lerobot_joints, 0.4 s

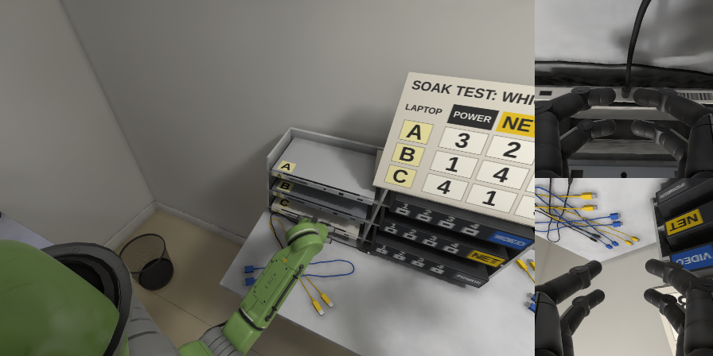R joints 24 2 55 100 58 -153 -21, 514 -422 1106, 56 -37 -74, 55 83 0, 45, tips 18 -30 146, 18 31 146, -18 31 146, -18 -31 147. L joints -17 0 15 100 10 -82 -51, 625 89 865, 74 0 -67, 1 100 0, 15, tips 18 16 131, 18 -16 130, -18 -16 131, -18 16 131. Torso joints 669. Base. Head 25 41. Camera 110 34 1523, 68 32 -66, 42 -91 0
{"right_j1.pos": 24.2, "right_j2.pos": 2.0, "right_j3.pos": 54.9, "right_j4.pos": 100.5, "right_j5.pos": 57.8, "right_j6.pos": -153.5, "right_j7.pos": -21.4, "right_grip.pos": 36, "right_thumb_x.pos": 18.4, "right_thumb_y.pos": -30.2, "right_thumb_z.pos": 146.4, "right_index_x.pos": 18.4, "right_index_y.pos": 30.6, "right_index_z.pos": 146.5, "right_middle_x.pos": -18.4, "right_middle_y.pos": 30.6, "right_middle_z.pos": 146.4, "right_ring_x.pos": -18.4, "right_ring_y.pos": -30.6, "right_ring_z.pos": 146.8, "left_j1.pos": -16.7, "left_j2.pos": 0.4, "left_j3.pos": 15.1, "left_j4.pos": 100.2, "left_j5.pos": 10.4, "left_j6.pos": -81.9, "left_j7.pos": -50.8, "left_grip.pos": 12, "left_thumb_x.pos": 18.3, "left_thumb_y.pos": 15.7, "left_thumb_z.pos": 130.9, "left_index_x.pos": 18.4, "left_index_y.pos": -15.6, "left_index_z.pos": 130.3, "left_middle_x.pos": -18.4, "left_middle_y.pos": -15.8, "left_middle_z.pos": 130.7, "left_ring_x.pos": -18.4, "left_ring_y.pos": 16.1, "left_ring_z.pos": 130.6, "t1.pos": 668.5, "forward.pos": 0.0, "left.pos": 0.0, "turn_left.pos": 0.0, "pan.pos": 24.8, "tilt.pos": 41.3}

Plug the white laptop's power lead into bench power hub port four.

{"right_j1.pos": 24.1, "right_j2.pos": 2.1, "right_j3.pos": 54.7, "right_j4.pos": 100.4, "right_j5.pos": 57.7, "right_j6.pos": -153.3, "right_j7.pos": -21.5, "right_grip.pos": 35, "right_thumb_x.pos": 18.4, "right_thumb_y.pos": -29.8, "right_thumb_z.pos": 146.7, "right_index_x.pos": 18.4, "right_index_y.pos": 30.4, "right_index_z.pos": 146.5, "right_middle_x.pos": -18.4, "right_middle_y.pos": 30.8, "right_middle_z.pos": 146.2, "right_ring_x.pos": -18.4, "right_ring_y.pos": -30.2, "right_ring_z.pos": 147.2, "left_j1.pos": -19.4, "left_j2.pos": -8.3, "left_j3.pos": 19.9, "left_j4.pos": 110.9, "left_j5.pos": 12.4, "left_j6.pos": -91.0, "left_j7.pos": -46.5, "left_grip.pos": 12, "left_thumb_x.pos": 18.3, "left_thumb_y.pos": 16.3, "left_thumb_z.pos": 130.4, "left_index_x.pos": 18.4, "left_index_y.pos": -15.7, "left_index_z.pos": 130.3, "left_middle_x.pos": -18.4, "left_middle_y.pos": -15.5, "left_middle_z.pos": 130.1, "left_ring_x.pos": -18.4, "left_ring_y.pos": 16.2, "left_ring_z.pos": 130.5, "t1.pos": 668.5, "forward.pos": 0.0, "left.pos": 0.0, "turn_left.pos": 0.0, "pan.pos": 24.8, "tilt.pos": 41.3}
